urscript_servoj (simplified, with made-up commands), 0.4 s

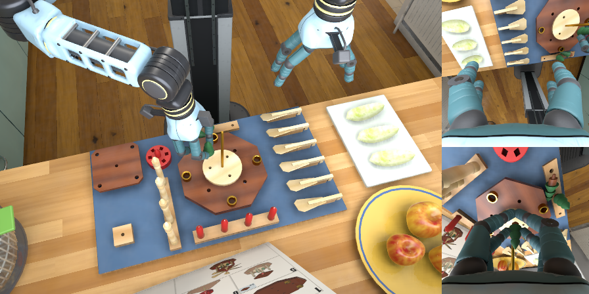R joints 85 25 -91 88 -92 75 82, 509 -24 105, 6 20 -98, -94 33 1, 0, tips 18 -6 130, 19 6 130, -19 15 131, -19 -15 131. L joints 103 51 -85 105 -78 102 -34, 451 201 259, 0 0 -100, 0 -100 0, 112, tips 19 66 131, 19 -66 131, -19 -66 131, -19 66 131. Torso joints 787. Base. Camera 886 -4 738, -51 4 -86, 8 100 0
right: servoj([1.4874, 0.4325, -1.5940, 1.5287, -1.6091, 1.3033, 1.4337])
right: rq_move(255)
right: set_thumb([0.018, -0.006, 0.130])
right: set_index([0.019, 0.006, 0.130])
right: set_middle([-0.019, 0.015, 0.131])
right: set_ring([-0.019, -0.015, 0.131])
left: servoj([1.7938, 0.8868, -1.4827, 1.8388, -1.3634, 1.7819, -0.5893])
left: rq_move(0)
left: set_thumb([0.019, 0.066, 0.131])
left: set_index([0.019, -0.066, 0.131])
left: set_middle([-0.019, -0.066, 0.131])
left: set_ring([-0.019, 0.066, 0.131])
set_torso([0.787])
set_base([0.000, 0.000, 0.0000])

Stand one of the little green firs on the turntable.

right: servoj([1.4635, 0.3913, -1.5928, 1.4183, -1.5981, 1.2874, 1.2869])
right: set_thumb([0.018, -0.001, 0.128])
right: set_index([0.019, -0.002, 0.126])
right: set_middle([-0.019, 0.006, 0.128])
right: set_ring([-0.019, -0.006, 0.128])
